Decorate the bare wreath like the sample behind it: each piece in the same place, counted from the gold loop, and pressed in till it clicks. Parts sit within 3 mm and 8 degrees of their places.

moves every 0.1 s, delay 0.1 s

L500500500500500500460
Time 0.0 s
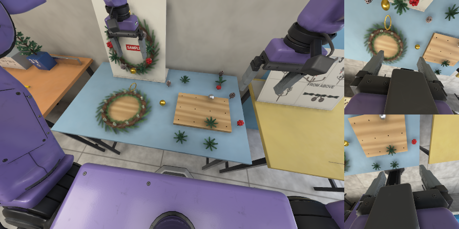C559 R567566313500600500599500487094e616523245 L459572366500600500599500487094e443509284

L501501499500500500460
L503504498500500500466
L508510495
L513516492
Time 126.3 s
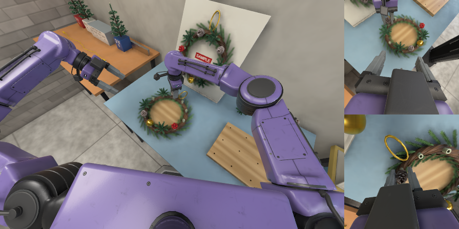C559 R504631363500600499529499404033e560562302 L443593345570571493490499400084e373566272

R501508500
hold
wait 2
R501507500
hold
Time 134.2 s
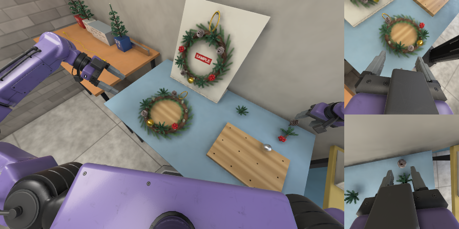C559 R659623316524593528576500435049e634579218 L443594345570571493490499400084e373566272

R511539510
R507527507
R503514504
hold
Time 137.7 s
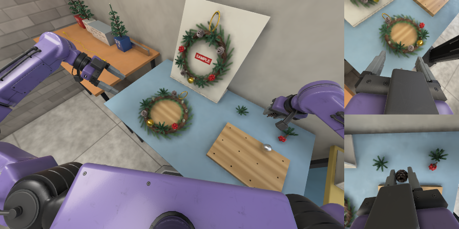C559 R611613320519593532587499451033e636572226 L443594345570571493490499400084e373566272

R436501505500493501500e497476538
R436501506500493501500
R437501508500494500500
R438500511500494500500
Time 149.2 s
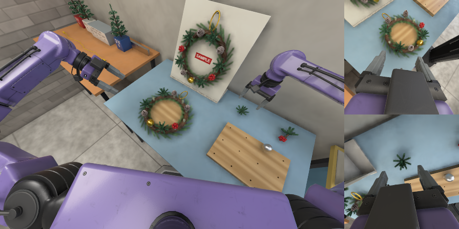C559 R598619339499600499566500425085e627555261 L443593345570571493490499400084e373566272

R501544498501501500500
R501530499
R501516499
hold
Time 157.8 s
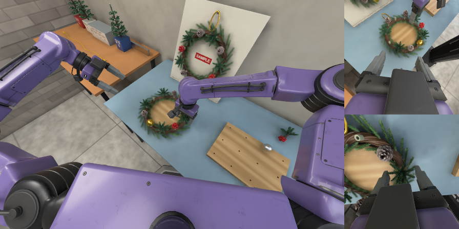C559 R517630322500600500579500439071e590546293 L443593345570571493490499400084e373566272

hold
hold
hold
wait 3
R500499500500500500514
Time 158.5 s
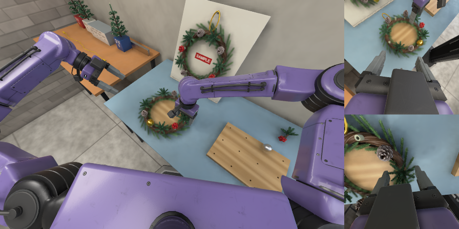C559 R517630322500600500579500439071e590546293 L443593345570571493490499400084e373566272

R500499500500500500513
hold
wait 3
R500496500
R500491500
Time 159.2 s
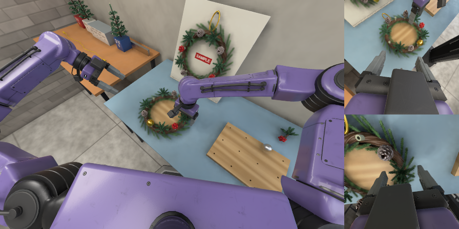C559 R517630322500600500579500439084e590546293 L443593345570571493490499400084e373566272

R500481500
R500471500e504488493
R504457499
R510449498
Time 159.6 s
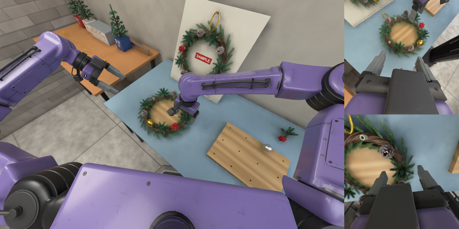C559 R517625322500600500579500439084e590543292 L443593345570571493490499400084e373566272

R524452497500499500500e523482477
R539462496
R552478494499498500500
R559490493498497501500e547508468
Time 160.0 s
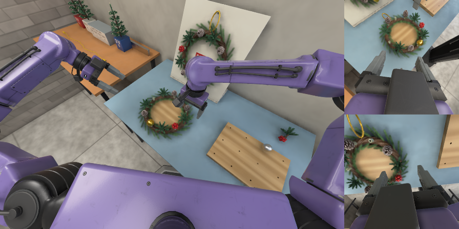C559 R523609321500600500580501440084e597537285 L443593345570571493490499400084e373566272

R562497492498497501500
R563499493498497501500e546519464
R564499493498497500500
R563498493498496500500
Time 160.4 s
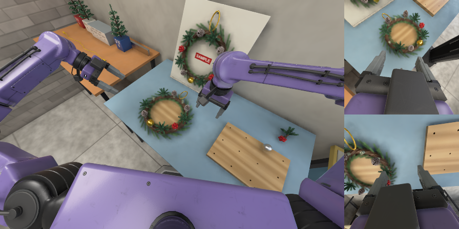C559 R543606319498600499581501442084e613540273 L443593345570571493490499400084e373566272

R563498493498496500500e533520461
R562498494498496500500
R562499494497497500500
R563500494498497500500e521523464
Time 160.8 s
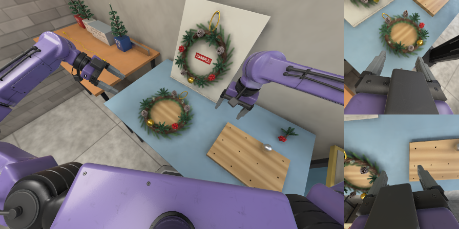C559 R563606317497600497584501446084e625547260 L443594345570571493490499400084e373566272

R562501494498497500500
R562502494498497500500
R562503493498497500500
R563504492498497500500
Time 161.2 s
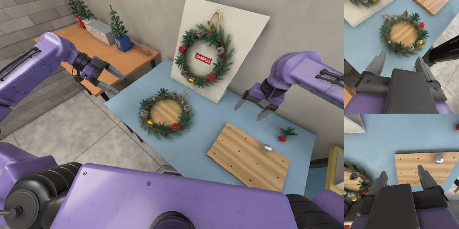C559 R584606316496600495586501449084e632555248 L443594345570571493490499400084e373566272

R563505491498496500500
R563506490498496500500
R563506489498497500500
R563507489498497500500
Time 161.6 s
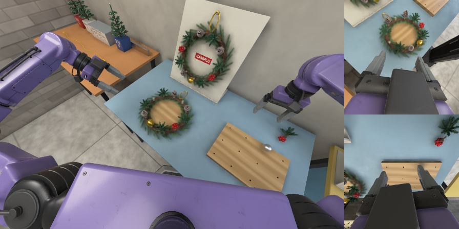C559 R604607313495600494588501452084e635562238 L443594345570571493490499400084e373566272

R563507488498497500500
R562506488498496500500
R562506487498496500500
R561509488498497500500
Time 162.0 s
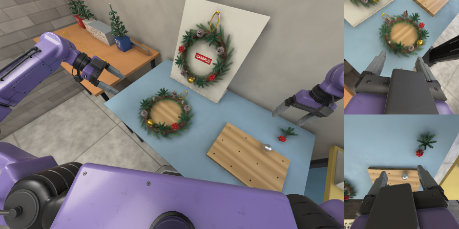C559 R625609309494599492589501455084e636567231 L443594345570571493490499400084e373566272

R555520491498498500500
R547531495
R533537498499499499500
R521537500
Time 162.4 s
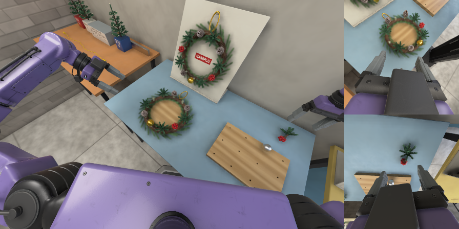C559 R643614307493599490591502458084e636569230 L443594345570571493490499400084e373566272

R511530501
R505522500
R502512500
hold
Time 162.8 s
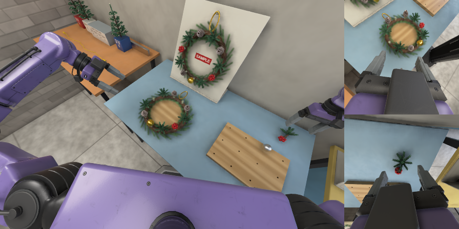C559 R649624307494599489591501458084e636570230 L443594345570571493490499400084e373566272

hold
hold
hold
R500504500
R501508500
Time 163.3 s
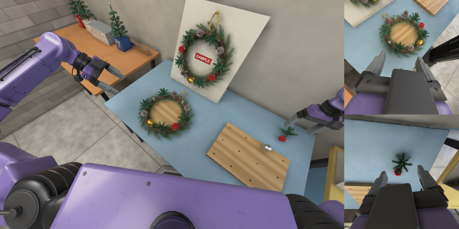C559 R649626307495599489591500458084e636570230 L443594345570571493490499400084e373566272

R501517500500499500500
R501524501500498500500
R501530500500498500500
R502532500500498500500
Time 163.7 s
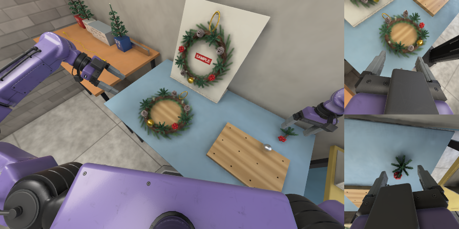C559 R649632307495599489591500460084e636570231 L443594345570571493490499400084e373566272

R502526499500498500500
R502519500
hold
R500504500
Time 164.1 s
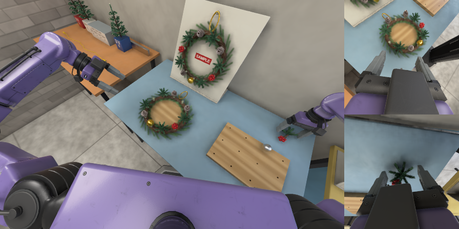C559 R650640307495599488592500462084e636570232 L443594345570571493490499400084e373566272

hold
hold
hold
R500500500500500500492
hold
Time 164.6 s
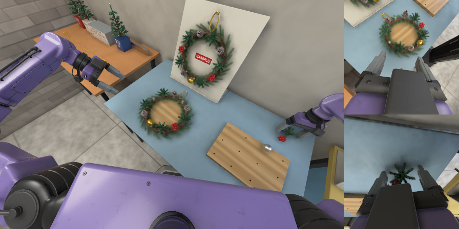C559 R650641307495599489592500462084e636570232 L443594345570571493490499400084e373566272

R500500500500500500492
hold
R500501500500500500492
hold
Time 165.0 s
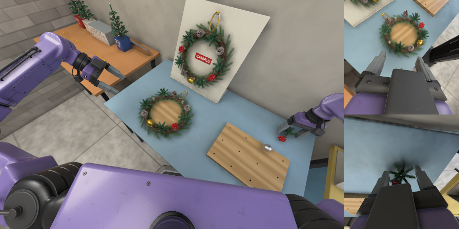C559 R650640307495599489592500462072e636570232 L443594345570571493490499400084e373566272

R500501500500500500492
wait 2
R500497500
R500491500
R500481501
R500470501
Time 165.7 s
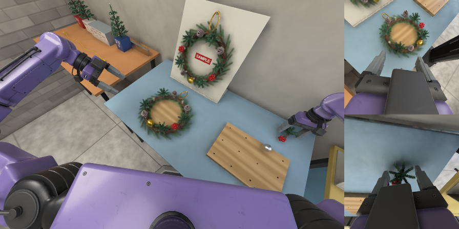C559 R650639307495599489592500462072e636570232 L443594345570571493490499400084e373566272

R500457500
R500448499500499500500
R496443501502497501500
R489445504504494501500
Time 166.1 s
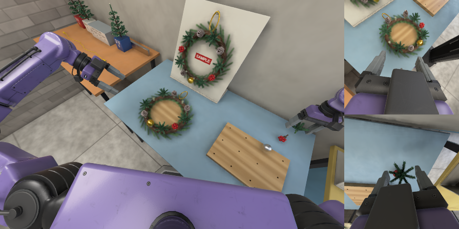C559 R650625307495599490593501462072e636570230 L443594345570571493490499400084e373566272

R474456510507490501500
R459470515509487501500
R448484518510486502500
R444493519510486503500
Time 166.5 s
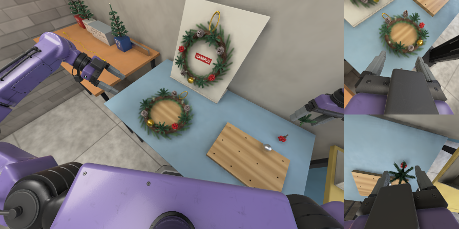C559 R641611310495600497596504473072e636569229 L443594345570571493490499400084e373566272

R443497520510486503500
R442499521510486503500
R441500522511486502500
R440500523511486503500e500494512
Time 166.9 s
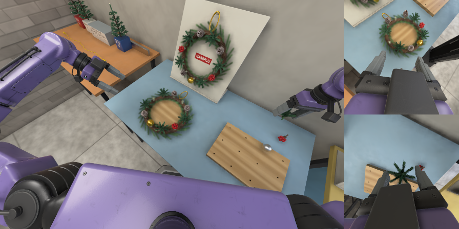C559 R622610317492599507599509490072e636568230 L443594345570571493490499400084e373566272

R440499523511486503500
R440498523511485503500
R440498522511485503500
R440498522511485502500
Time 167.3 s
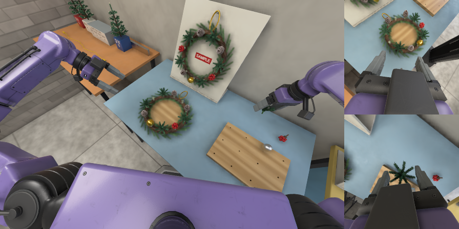C559 R602609324488598517599511507072e635564235 L443593345570571493490499400084e373566272

R440498522511486503500
R440498522511486503500e494489527
R440499521512486503500
R440500520512485503500
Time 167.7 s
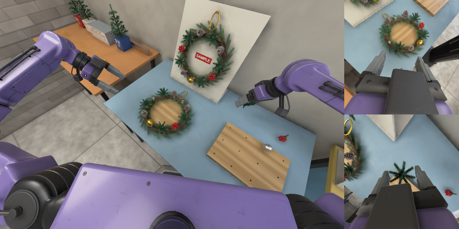C559 R582608332482595526596511525072e634559243 L443593345570571493490499400084e373566272

R440499520512485503500
R440498520511485502500
R439498520511486502500
R438499520511486502500e483491537
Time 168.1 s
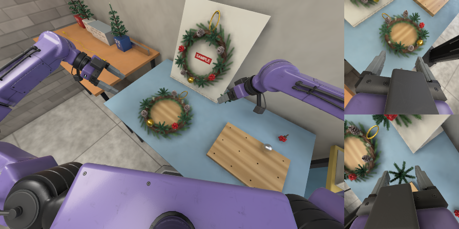C559 R562608338475591534590509542072e630555253 L443593345570571493490499400084e373566272

R437499520511486503500
R437499521511485503500
R438498521511485503500
R438498521511486503500e473498537
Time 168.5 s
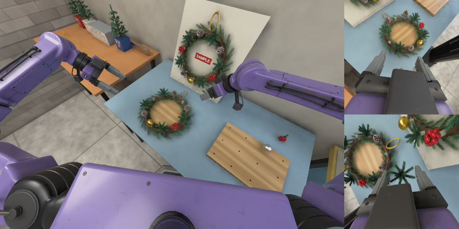C559 R542608345467586540582505557072e624552266 L443594345570571493490499400084e373566272

R439499520509489502500
R442505519507492502500
R452519516e469506534
R465535512
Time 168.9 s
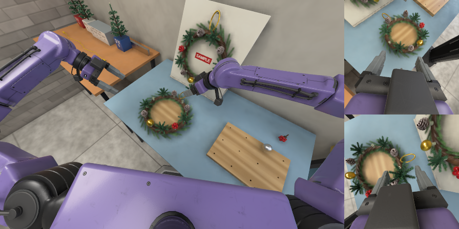C559 R522608351460581543574501567072e613550278 L443593345570571493490499400084e373566272

R480542507
R491541503
R497532501
R499523500
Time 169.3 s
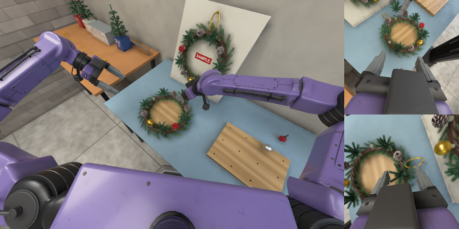C559 R515621353459580543574501567072e607555286 L443593345570571493490499400084e373566272

hold
R500506500
hold
hold
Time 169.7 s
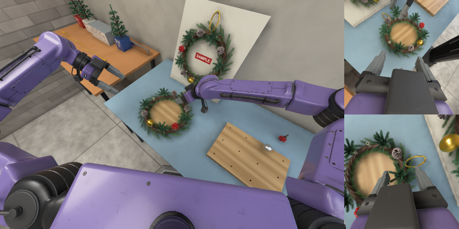C559 R515625353459580544574501567072e606557287 L443593345570571493490499400084e373566272

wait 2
R501501500e502505500
R501502501
R501503502
R501503502
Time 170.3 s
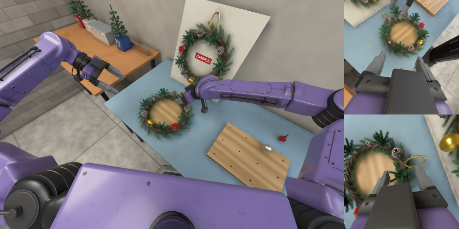C559 R515626354459580544574501567072e606558287 L443594345570571493490499400084e373566272

R500504501
R500504500
R500505499
R501505499
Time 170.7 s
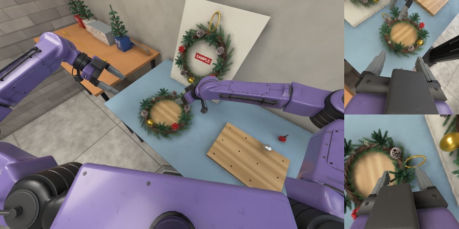C559 R515627354459580544574501567072e606559288 L443594345570571493490499400084e373566272

R501505499
R500505499
R500505499
R500505499
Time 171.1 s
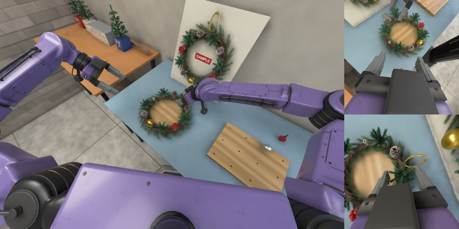C559 R515629354459580544574501567072e606560288 L443594345570571493490499400084e373566272

hold
hold
hold
hold
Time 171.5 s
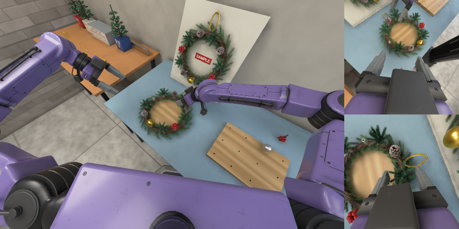C559 R515630354459580544574501567072e606560288 L443594345570571493490499400084e373566272

R500502500
R500504500
R500506500
R501507500
R501508500
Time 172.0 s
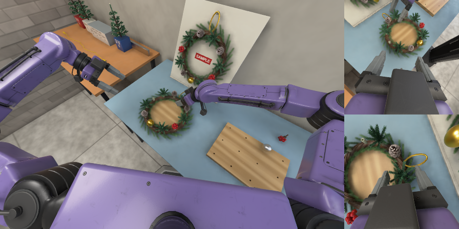C559 R515631354459580544574501567072e606561288 L443594345570571493490499400084e373566272

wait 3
R500507500
hold
hold
R500506500
hold
hold
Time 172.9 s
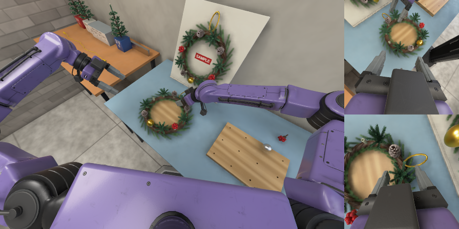C559 R515631354459580544574501567072e606561288 L443594345570571493490499400084e373566272

R500502500
R501503500
hold
R501501500
R501500500
R501498500
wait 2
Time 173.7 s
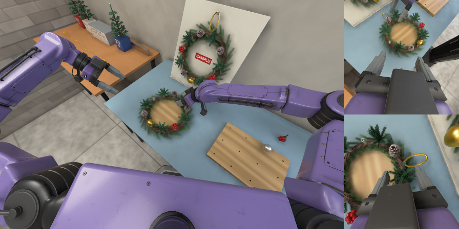C559 R515631354459580544574501567072e606560288 L443594345570571493490499400084e373566272

hold
hold
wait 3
R500500500500500500514
R500500500500500500512
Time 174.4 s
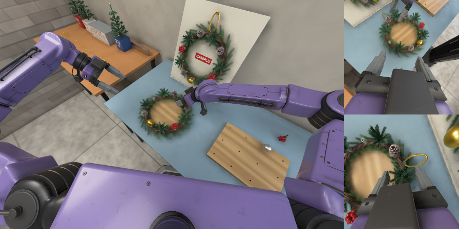C559 R515631354459580544574501567072e606560288 L443594345570571493490499400084e373566272

hold
hold
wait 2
R502497499
R503493498
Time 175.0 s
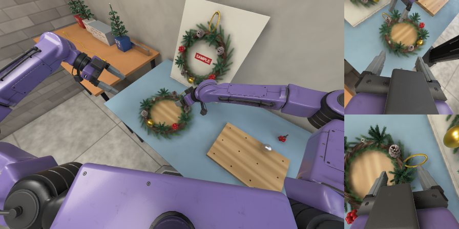C559 R515631354459580544574501567084e606560288 L443594345570571493490499400084e373566272

R505485496
R507478495
R510469493
R514463490500499500500e515486483
